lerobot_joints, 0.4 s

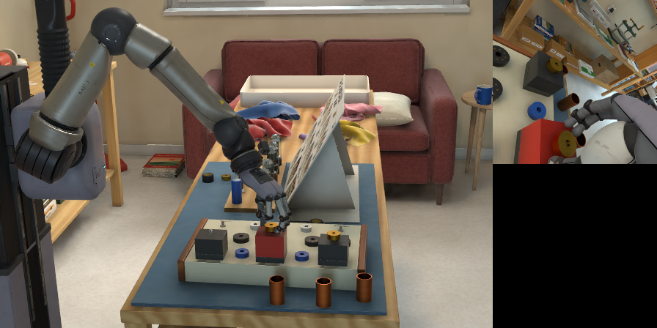R joints 153 -6 6 111 -62 -30 102, 519 -165 124, 1 -2 -100, 75 -66 2, 34, tips 12 16 104, 20 63 105, 6 62 105, -9 33 55. Torso joints 731. Base. Camera 664 -1568 718, -13 94 -31, 99 13 -3
{"j1.pos": 152.9, "j2.pos": -6.1, "j3.pos": 5.9, "j4.pos": 110.9, "j5.pos": -61.7, "j6.pos": -29.9, "j7.pos": 102.1, "grip.pos": 42, "thumb_x.pos": 12.1, "thumb_y.pos": 16.2, "thumb_z.pos": 104.2, "index_x.pos": 20.2, "index_y.pos": 63.0, "index_z.pos": 105.2, "middle_x.pos": 5.7, "middle_y.pos": 62.4, "middle_z.pos": 105.0, "ring_x.pos": -8.7, "ring_y.pos": 33.4, "ring_z.pos": 54.9, "t1.pos": 731.2, "forward.pos": 0.0, "left.pos": 0.0, "turn_left.pos": 0.0}

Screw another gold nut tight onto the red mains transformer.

{"j1.pos": 154.6, "j2.pos": -4.4, "j3.pos": 4.1, "j4.pos": 114.4, "j5.pos": -68.4, "j6.pos": -21.0, "j7.pos": 97.6, "grip.pos": 42, "thumb_x.pos": 12.6, "thumb_y.pos": 16.3, "thumb_z.pos": 104.3, "index_x.pos": 20.1, "index_y.pos": 63.5, "index_z.pos": 105.6, "middle_x.pos": 5.6, "middle_y.pos": 63.2, "middle_z.pos": 105.2, "ring_x.pos": -8.7, "ring_y.pos": 33.5, "ring_z.pos": 54.6, "t1.pos": 731.4, "forward.pos": 0.0, "left.pos": -0.1, "turn_left.pos": 0.0}
